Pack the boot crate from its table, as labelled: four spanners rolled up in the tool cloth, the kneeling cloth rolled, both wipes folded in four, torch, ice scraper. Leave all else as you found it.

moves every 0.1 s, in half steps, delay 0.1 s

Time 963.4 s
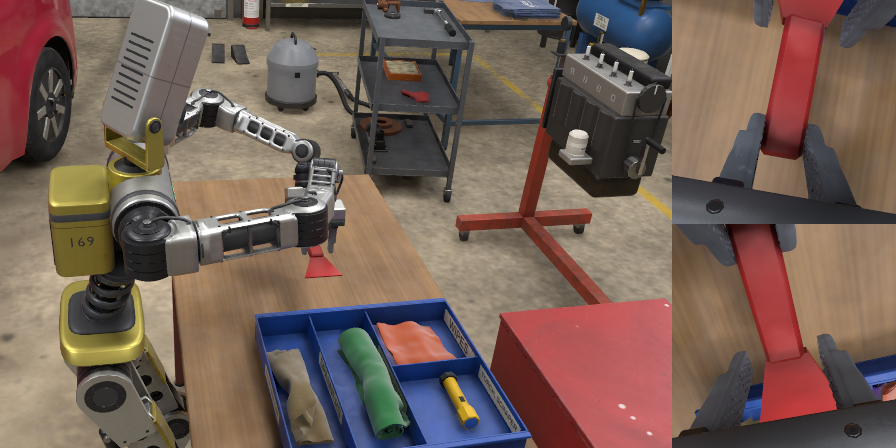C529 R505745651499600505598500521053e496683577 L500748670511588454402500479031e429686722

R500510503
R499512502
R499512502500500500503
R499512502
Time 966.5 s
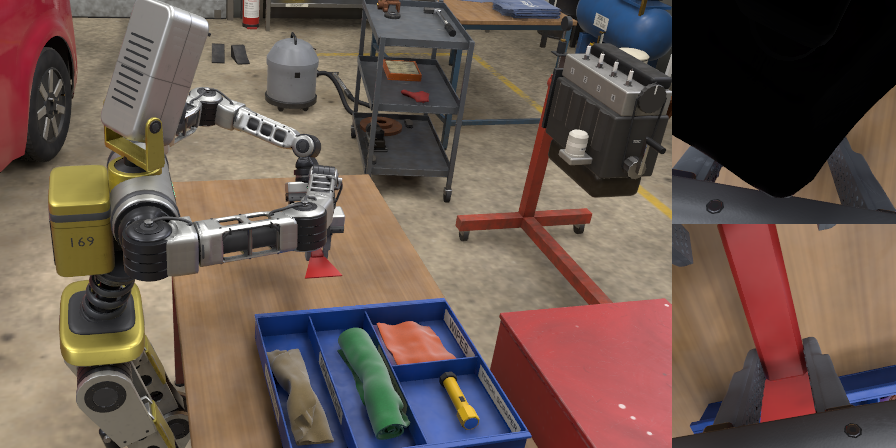C529 R505750652499600506598500521031e496686578 L500745673510588454402500479069e428685723

L495472526
L495472524
L497482515
hold
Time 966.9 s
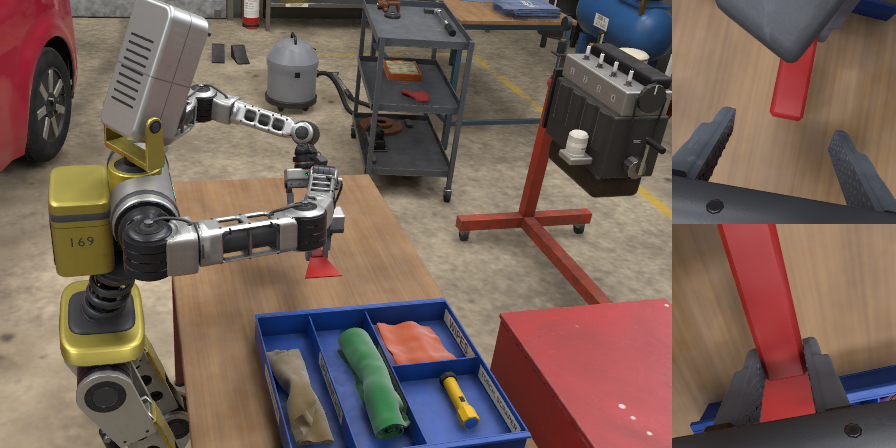C529 R505750652499600506598500521031e496686578 L499739679511588454402501478076e425683724

hold
hold
hold
R517494473e513490475 L498496503502500501505
R535492446e522488449 L498490506
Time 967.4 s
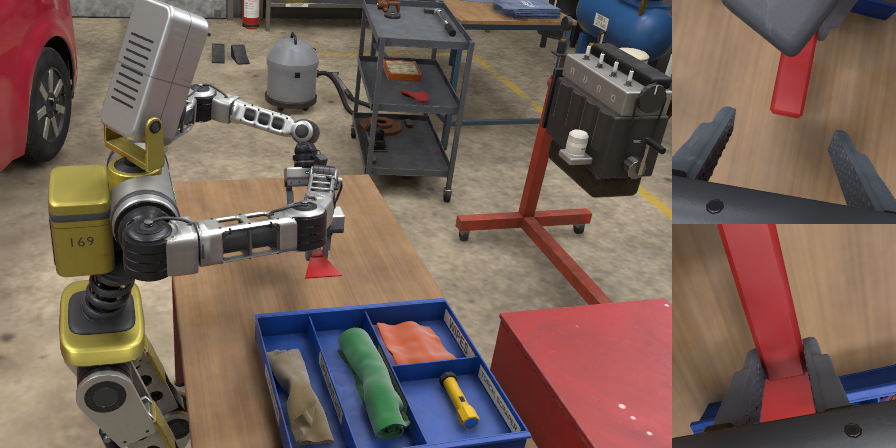C529 R505750652499600506598500521031e496686578 L499739679510588454402500479076e424683724

R545492432e525490436 L498486506e500496500
R545494432e521494438 L498488506e494490501
R547492433e517492440 L498488509503498500500e497492500
R547492433 L497486508503498500505
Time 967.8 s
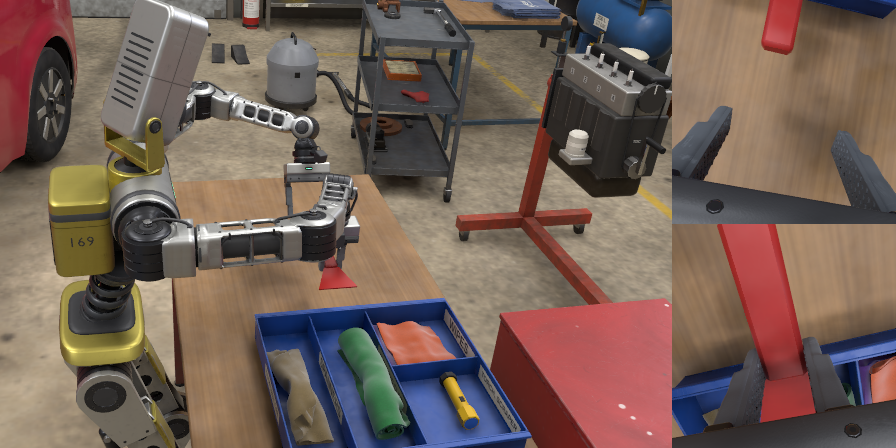C529 R514748637499600506598500521031e500684566 L499736680510589455402500478081e424682724

R548496431 L497488508
R547498433 L497486508
R544500433 L498488506502500501500
R541502434 L498488506502500501504
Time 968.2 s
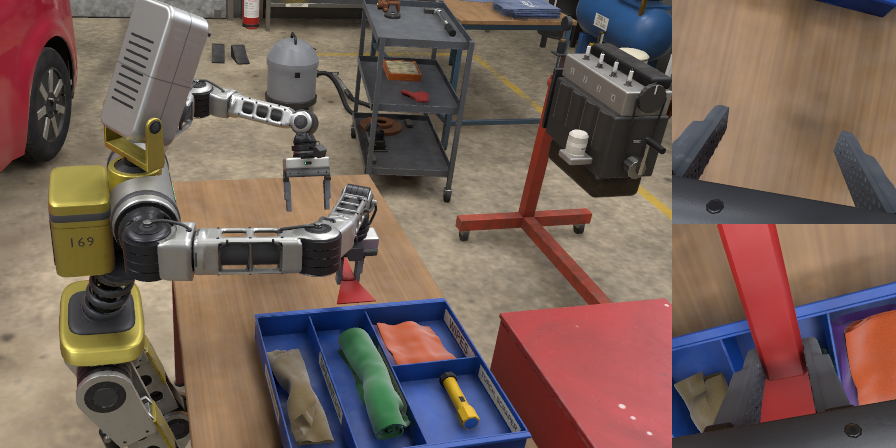C529 R524747623499600506598500521031e502684553 L498733682511589456403500478086e423681725

R542504432e501496451 L498488506
R545506432 L497488508500498500503
R547504433 L497488508503498500500
R544504433 L497486508
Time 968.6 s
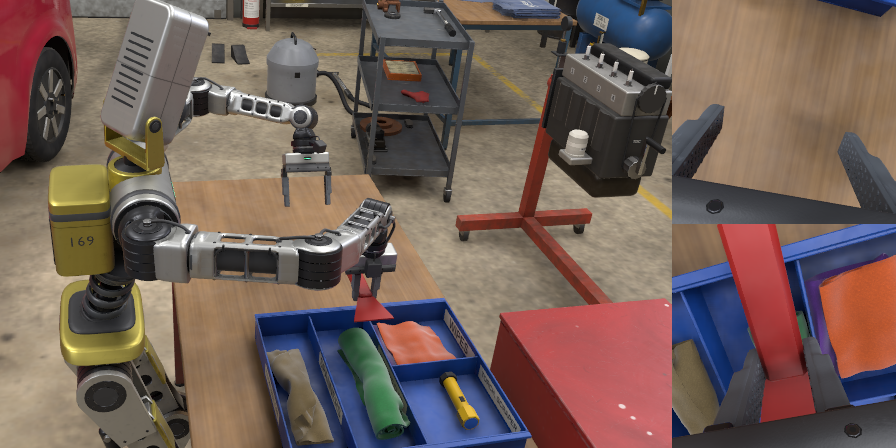C529 R533748608499600506598500521031e502684542 L498731683511589457403500477093e422680725

R545504432 L497486508
R545506432 L497488508502500501505
R545506432 L497488508
R544506430e495500469 L498488506
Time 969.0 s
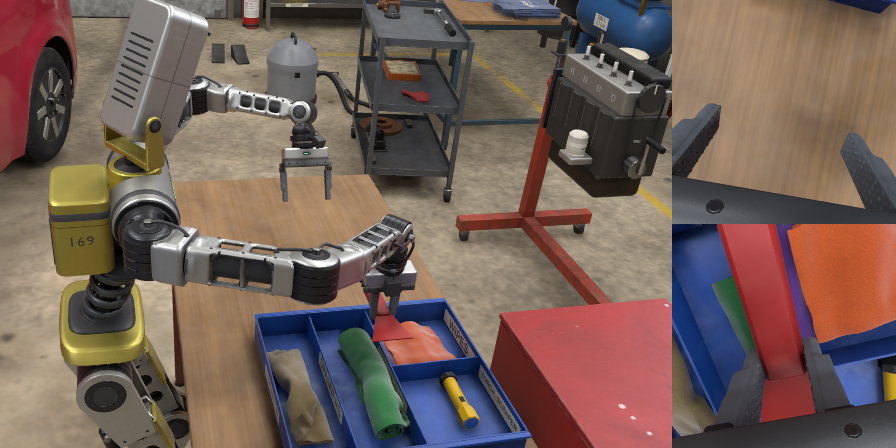C529 R542750593499600506598500521031e501685533 L497728685510590458403500477098e421679725

R541506431e496498472 L497488508500498500500
R541502434 L497486508502498501505
R544504433 L498486506
R544506433 L499488504
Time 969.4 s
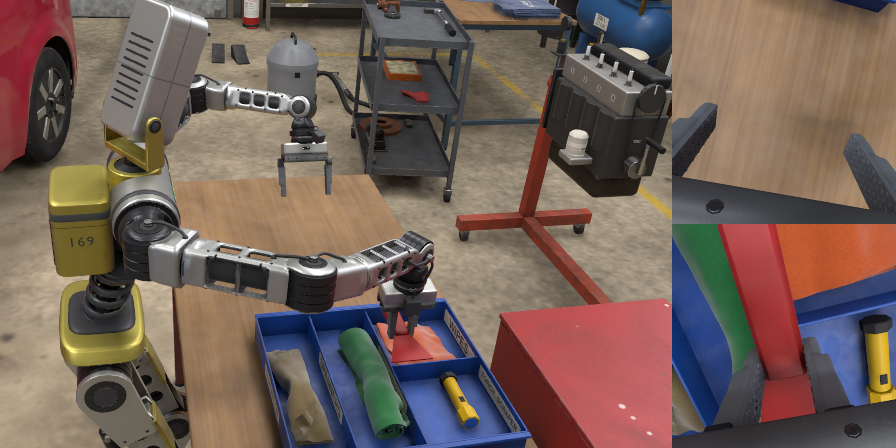C529 R551750579499600506598500521031e500686527 L496725687510591459403500476103e420678725

R543514435 L498488506
R543520438 L497488508502500501504
R542530439 L496488509
R541538441 L498488509503498500503
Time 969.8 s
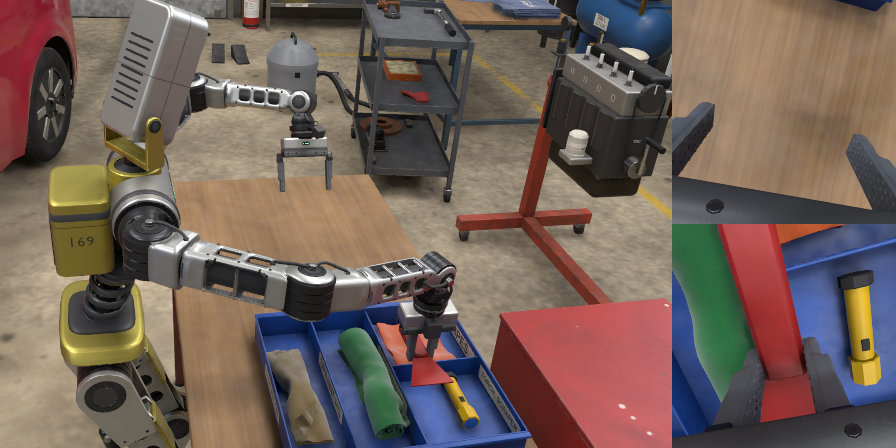C529 R560754564498600506598500521031e499688525 L496723688510591460403500476107e420677725

R540542442 L497488508
R536538447498500499500 L496488505
R522524467 L498492503
R508508489
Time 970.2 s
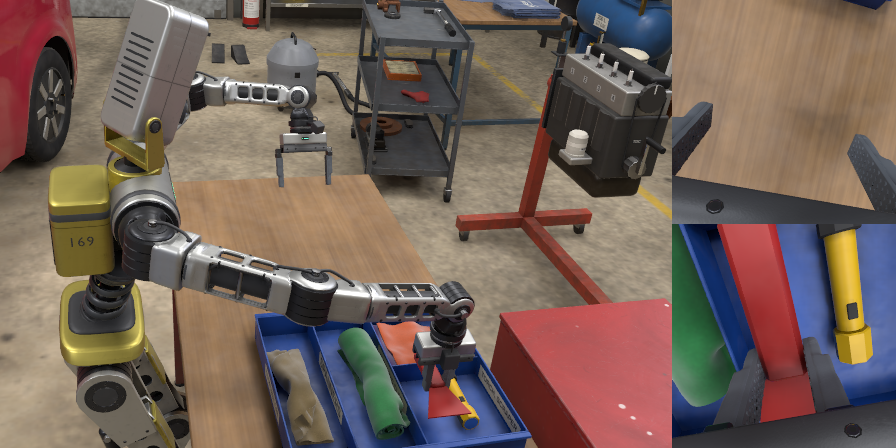C529 R568762553498600505598501521031e500694530 L495720689511591461403500475110e419677725

hold
hold
R500502500
R500506500
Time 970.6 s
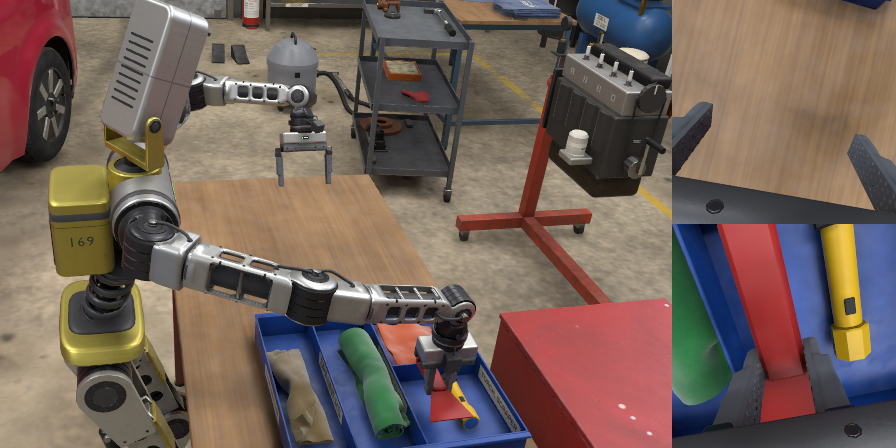C529 R568763552499600505598500521031e500695531 L495720690510591461403500475110e419677725

R499508502
R499510502
R499510502
R500512500
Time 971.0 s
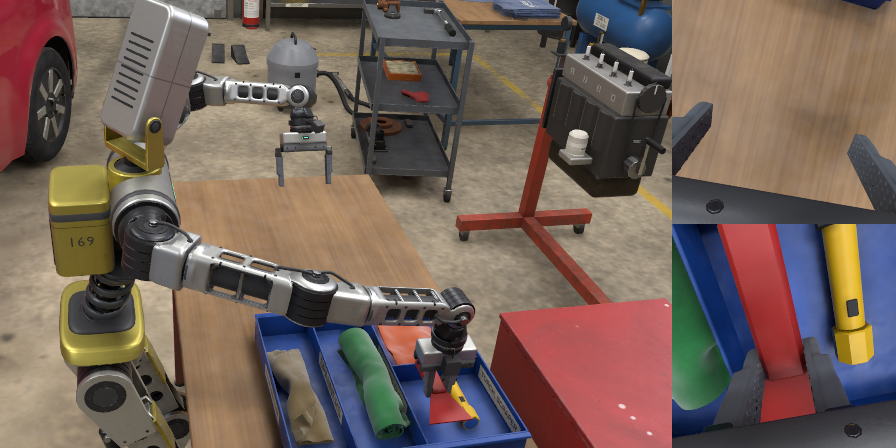C529 R568765552499600505598500521031e500696531 L495720690510591461403500475110e419677725

R500512500
R500512500
R502510501
R500510500
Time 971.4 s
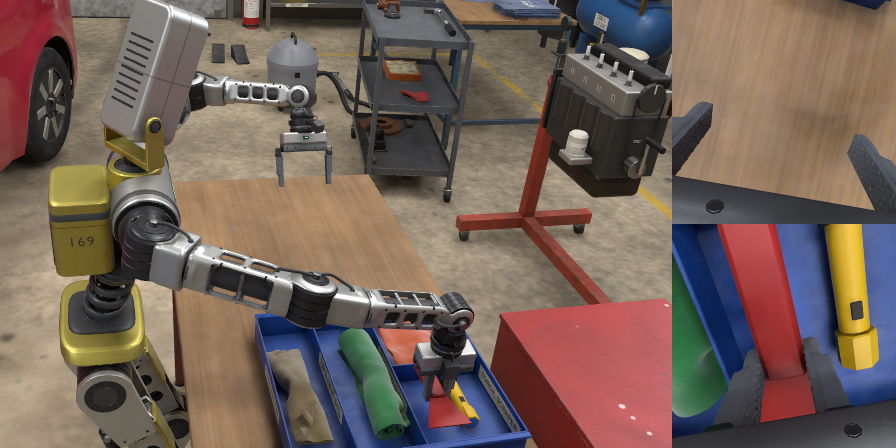C529 R568767552499600505598500521031e500697532 L495720689510591461403500475110e419677725

R499510502
R500510500
R500510500
R500510500
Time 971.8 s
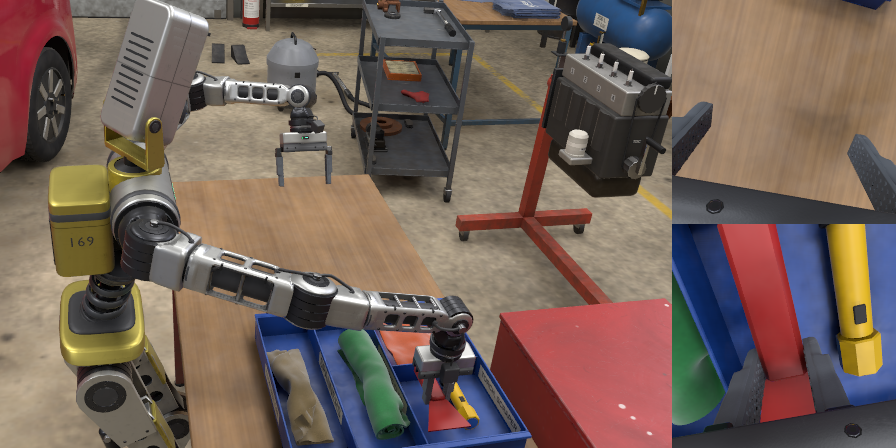C529 R568769553499600505598500521031e500698533 L495720689510591461403500475110e419677725

R500510500
R500512500
R500512500
R500510500
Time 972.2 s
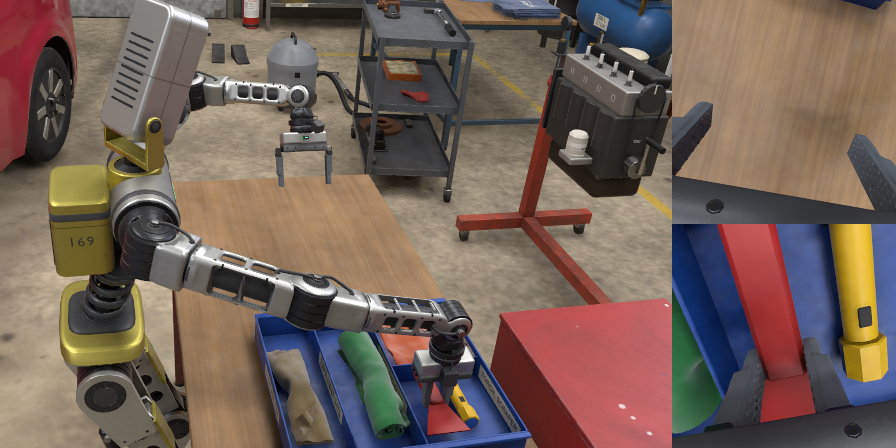C529 R568772552499600505598500521031e500700535 L495720689510591461403500475110e419677725

R500510500
R500512500
R500512500
R502510501
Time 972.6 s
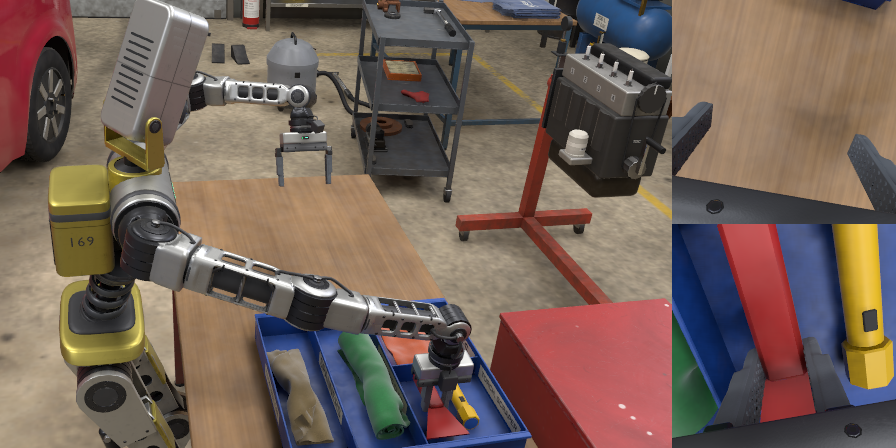C529 R568775552499600505598500521031e500701536 L495720689510591461403500475110e419677725

R500510503
R499510502
R500510500
R500510500
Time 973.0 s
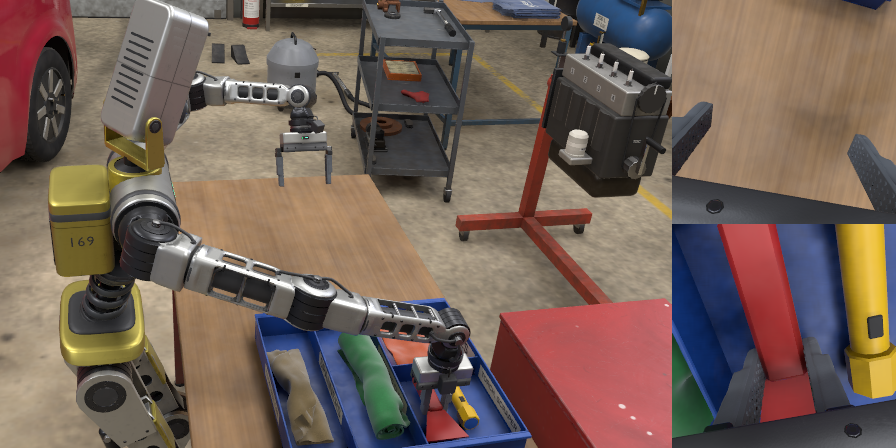C529 R568777553499600505598500521031e500703538 L495720690510591461403500475110e419677725

R500512500
R501512498
R501510498
R500510500
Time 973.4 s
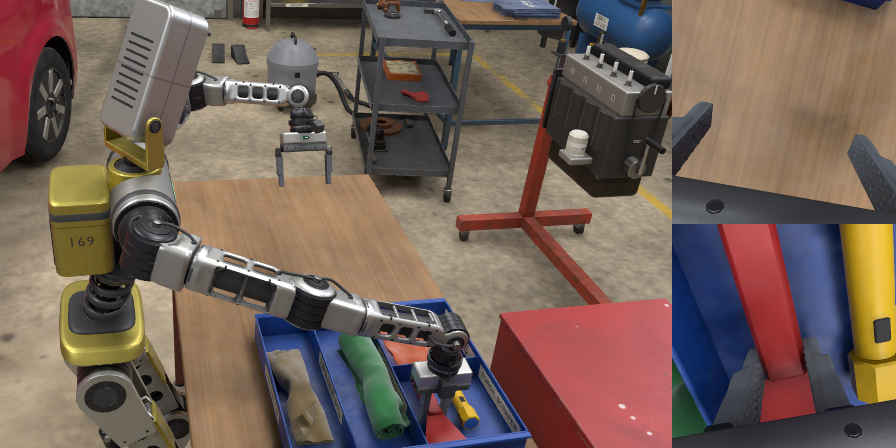C529 R568779552499600505598500521031e500704541 L495720689510591461403500475110e419677725

R500512500
R500512500e498514546
R500508500e497510545
R497506500e499506522
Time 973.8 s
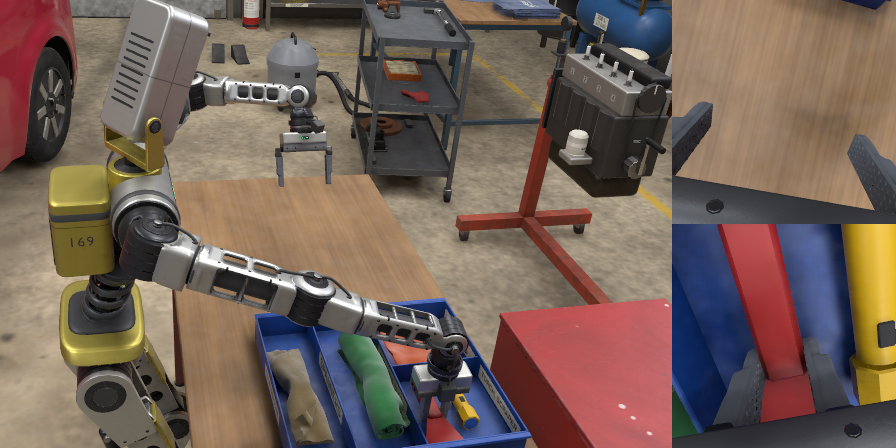C529 R568781553498600506598500521031e500706546 L495720689510591461403500475110e419677725

R501498498e502500487
hold
hold
R500500500
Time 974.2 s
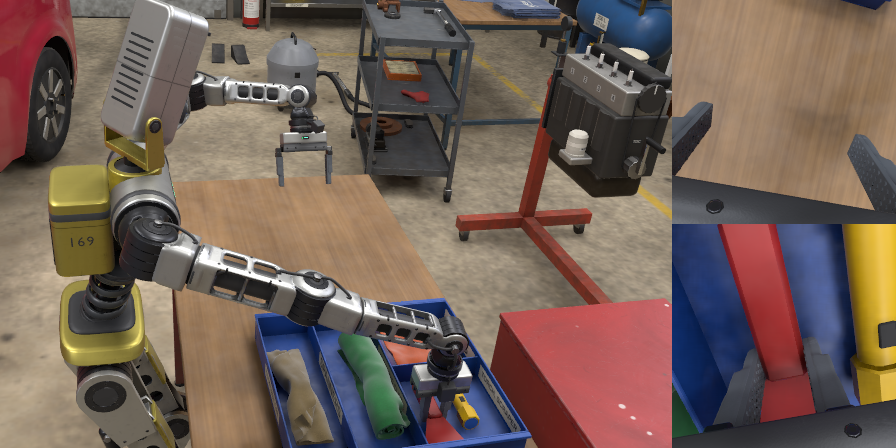C529 R568781553499600505598500521031e500706547 L496720689510591461403500475110e419677725

hold
hold
R501500498500500500515
R501498498500500500512e500500517
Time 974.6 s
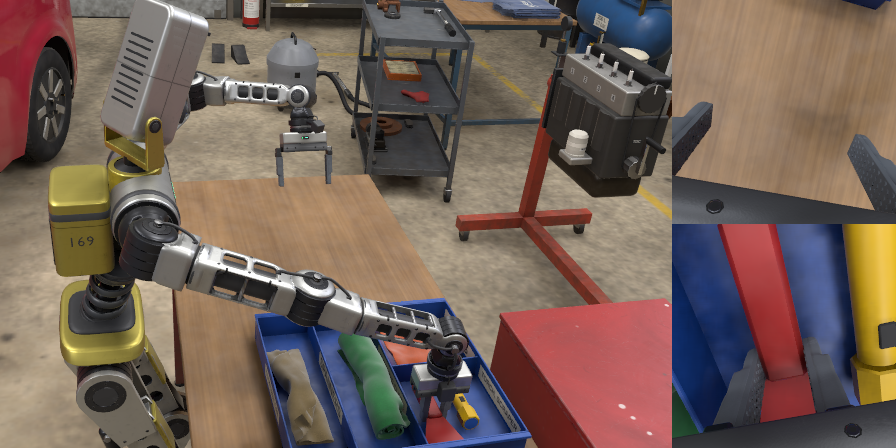C529 R568781553499600505598500521034e500706546 L495720689510591461403500475110e419677725

hold
R502496501
R502484501e500490453
R498470499e503484425
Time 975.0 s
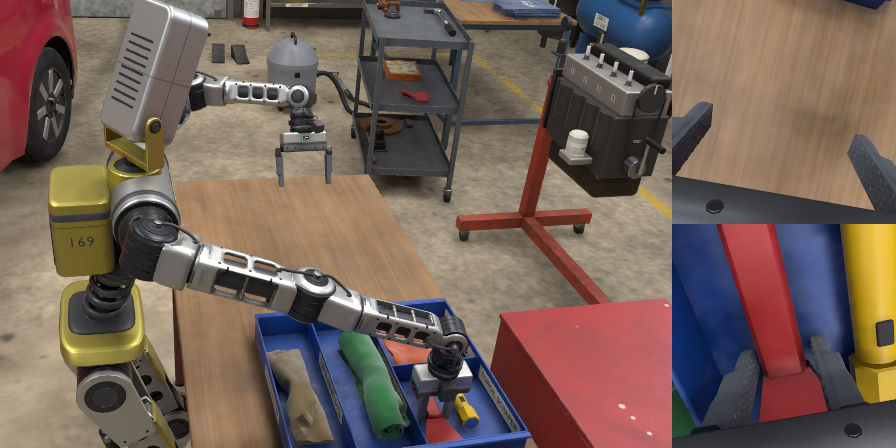C529 R569780553499600505598500521043e500706549 L495720690510591461403500475110e419677725

R496460495e499482434
R500454497500500500505e499480457
R500450500500500500503
R498450499
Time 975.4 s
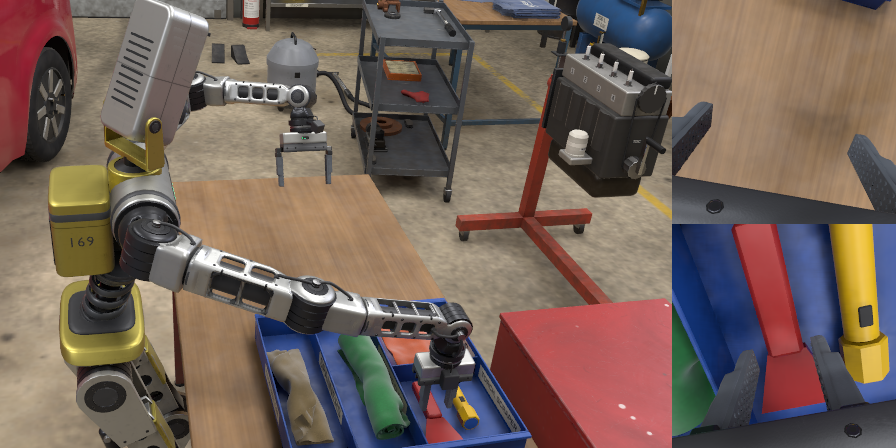C529 R568771552499600505598500521043e500702536 L495720690510591461403500475110e419677725

R494446495500500500514
R484436491497500500500
R477428488496500499524
R475426484494500498500
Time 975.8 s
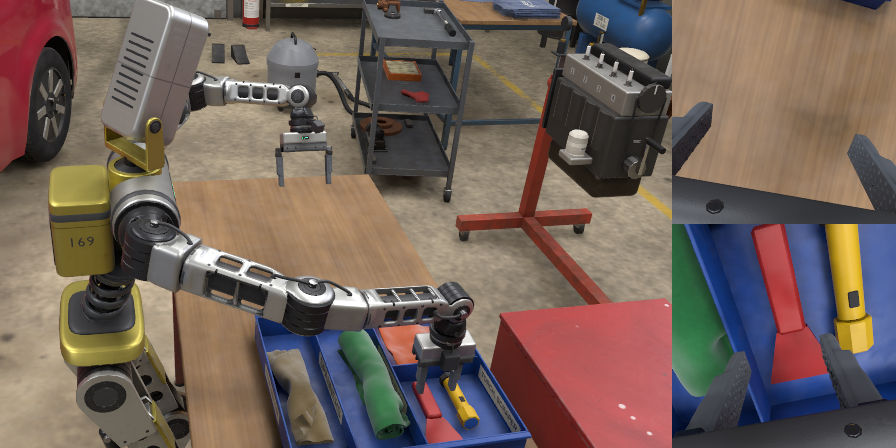C529 R566759551499600504598500521067e499697527 L495720690510591461403500475110e419677725

R473428483493500500511
R472430484493500500500e488464462
R468430486493500500511e486462462
R465430484493500500500
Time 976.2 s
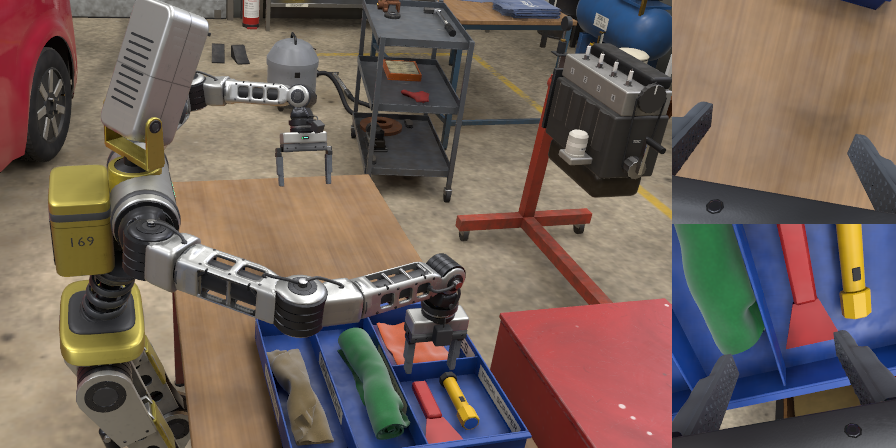C529 R560743548501600498598500521089e496690517 L496720690510591461403500475110e419677725

R465432484493500500510
R466432485493500500500
R466432485493500500511
R467432484493500500500
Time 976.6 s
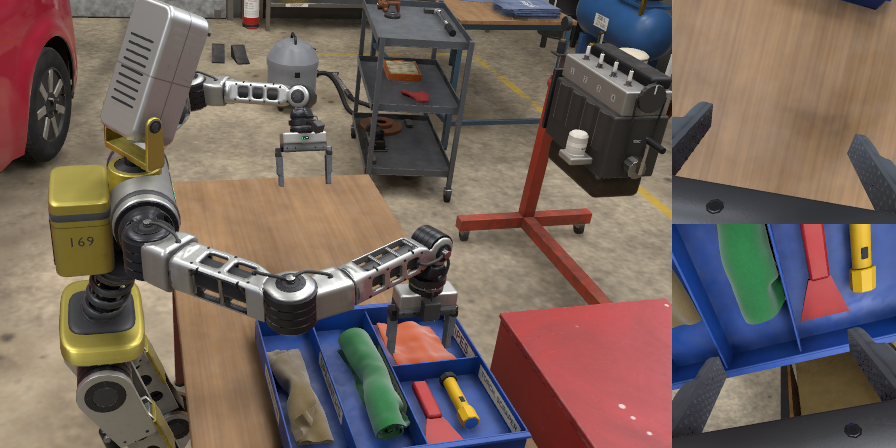C529 R553728545502600493598500521110e492683509 L495720689510591461403500475110e419677725

R473448485496500499500
R486474492
hold
hold
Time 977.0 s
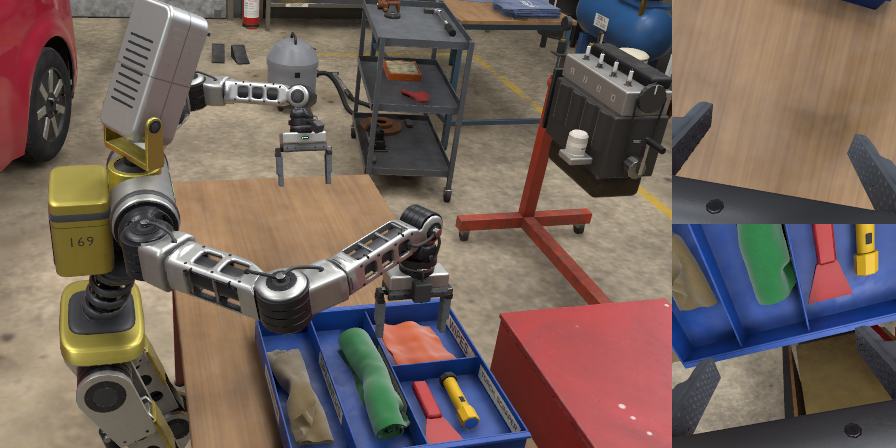C529 R548720542502600490598500521110e490680506 L495720689511591461403500475110e419677725

hold
hold
hold
hold
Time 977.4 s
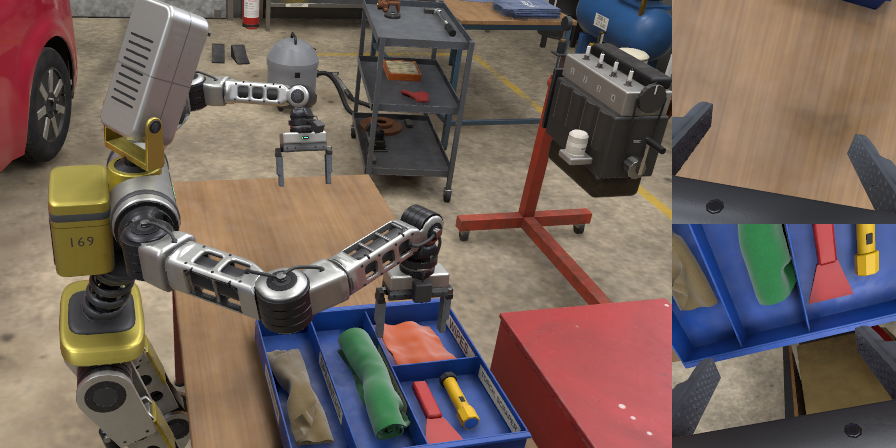C529 R548720542502600490598500521110e490680506 L495720689510591461403500475110e419677725

hold
hold
hold
hold
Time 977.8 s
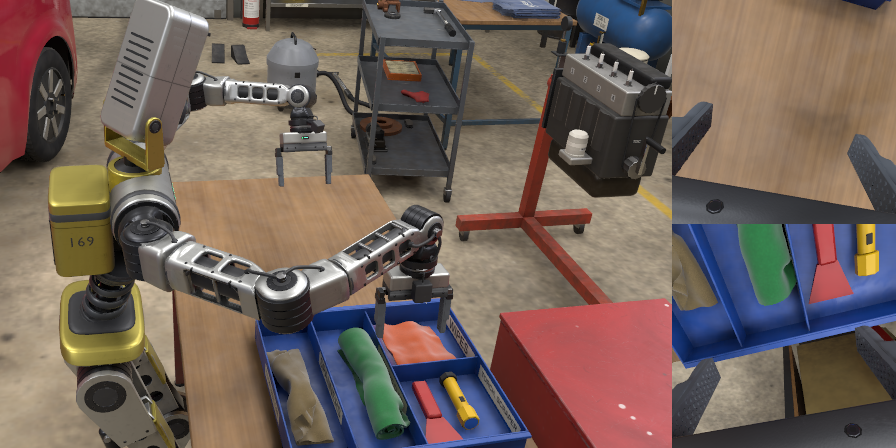C529 R548720542502600490598500521110e490680506 L495720689510591461403500475110e419677725

done
